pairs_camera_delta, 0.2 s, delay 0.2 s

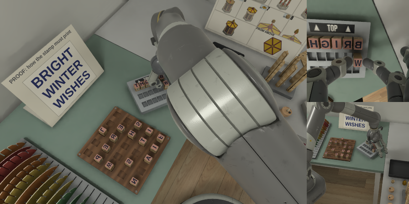R 48 -77 850, 2 46 89, 90 -39 18, 20, tips 0 -23 175, 30 95 176, 0 20 177, -30 95 176. Camera 749, 5 -49 -87

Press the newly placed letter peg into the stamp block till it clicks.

position x=+0 y=-3 z=-5 grip=+4 thumb thumb_x=+0 thumb_y=+0 thumb_z=+0 index index_x=+0 index_y=+27 index_z=-17 middle middle_x=+0 middle_y=+3 middle_z=+1 ring ring_x=+0 ring_y=+25 ring_z=-15
